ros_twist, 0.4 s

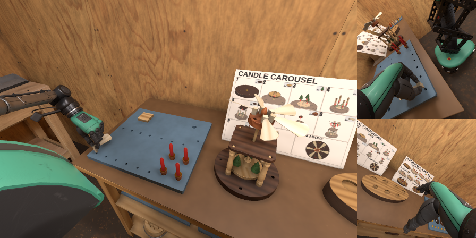R 382 -415 332, 25 0 -97, 97 0 25, 96, tips 15 -12 123, 21 106 124, 4 106 125, -13 107 122, -28 104 102. L 274 612 59, -4 -3 -100, -24 97 -2, 0, tips 15 -36 124, 16 -58 125, 7 -45 62, -10 -43 55, -22 -42 51. Base. Head 36 32. Camera 109 54 506, 64 50 -58, 59 -80 -5

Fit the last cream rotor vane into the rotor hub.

right_twist: {linear: {x: 0.000, y: 0.000, z: 0.000}, angular: {x: 0.00, y: 0.00, z: 0.00}}
right_gripper: {position: 0.096}
right_thumb: {thumb_x: 0.000, thumb_y: 0.000, thumb_z: 0.000}
right_index: {index_x: 0.000, index_y: 0.000, index_z: 0.000}
right_middle: {middle_x: 0.000, middle_y: 0.000, middle_z: 0.000}
right_ring: {ring_x: 0.000, ring_y: 0.000, ring_z: 0.000}
right_little: {little_x: 0.000, little_y: 0.000, little_z: 0.000}
left_twist: {linear: {x: 0.078, y: -0.169, z: 0.127}, angular: {x: 0.00, y: -0.04, z: 0.64}}
left_gripper: {position: 0.000}
left_thumb: {thumb_x: 0.000, thumb_y: 0.000, thumb_z: 0.000}
left_index: {index_x: 0.000, index_y: 0.000, index_z: 0.000}
left_middle: {middle_x: 0.000, middle_y: 0.000, middle_z: 0.000}
left_ring: {ring_x: 0.000, ring_y: 0.000, ring_z: 0.000}
left_little: {little_x: 0.000, little_y: 0.000, little_z: 0.000}
cmd_vel: {linear: {x: 0.000, y: 0.000}, angular: {z: 0.000}}
head: {pan: 0.00, tilt: 0.00}
